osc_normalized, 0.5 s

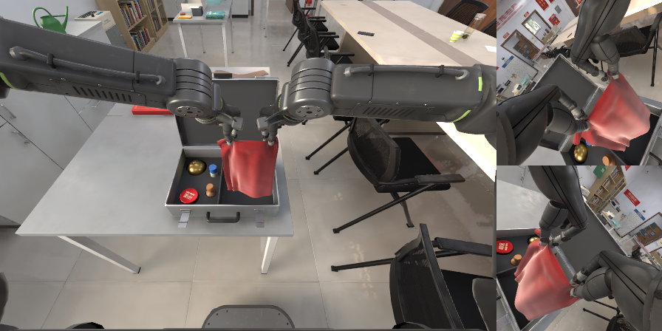R 496 -50 1091, -1 0 -100, 93 37 -1, 0, tips 9 30 105, 20 38 104, 5 43 107, -8 36 47, -18 35 43. L 497 41 1091, 0 0 -100, -92 38 0, 0, tips 13 -29 106, 17 -41 105, 7 -41 106, -8 -36 47, -18 -35 43. Base. Head 0 50. Camera 131 0 1423, 64 0 -77, 0 -100 0

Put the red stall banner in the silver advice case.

[0.015, -0.006, -0.227, 0.000, 0.000, 0.000, 1.00, 0.000, 0.000, 0.000, 0.000, 0.000, 0.000, 0.000, 0.000, 0.000, 0.000, 0.000, 0.000, 0.000, 0.000, 0.000, 0.017, 0.002, -0.223, 0.000, 0.000, 0.000, 1.00, 0.000, 0.000, 0.000, 0.000, 0.000, 0.000, 0.000, 0.000, 0.000, 0.000, 0.000, 0.000, 0.000, 0.000, 0.000, 0.000, 0.000, 0.000, 0.000, 0.000]
